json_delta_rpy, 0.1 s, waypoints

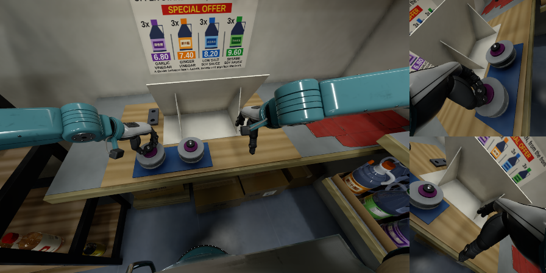R 417 -191 173, 0 0 -100, 100 -1 0, 96, tips 15 -12 123, 24 105 125, 6 106 125. L 471 133 106, -1 0 -100, -76 65 1, 24, tips 16 -28 124, 24 -68 125, 6 -67 125. Base. Camera 130 -13 526, 65 -11 -75, -16 -99 0

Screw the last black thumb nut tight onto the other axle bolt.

{"right": {"position": {"x": 0.0, "y": 0.1, "z": -0.7}, "rotation": {"roll": -0.1, "pitch": 0.0, "yaw": -0.4}, "thumb": {"thumb_x": 0.0, "thumb_y": -0.3, "thumb_z": 0.5}, "index": {"index_x": 0.1, "index_y": 0.5, "index_z": -0.4}, "middle": {"middle_x": 0.9, "middle_y": -0.6, "middle_z": 0.8}}, "left": {"position": {"x": 1.5, "y": 0.0, "z": 0.7}, "rotation": {"roll": -0.5, "pitch": 0.0, "yaw": -16.0}, "grip": 0.11, "thumb": {"thumb_x": 0.9, "thumb_y": -14.8, "thumb_z": -4.6}, "index": {"index_x": -1.0, "index_y": 7.6, "index_z": -1.7}, "middle": {"middle_x": 0.0, "middle_y": 7.3, "middle_z": -2.6}}, "base": {"forward": 0.1, "left": -0.1, "turn_left": 0.0}}
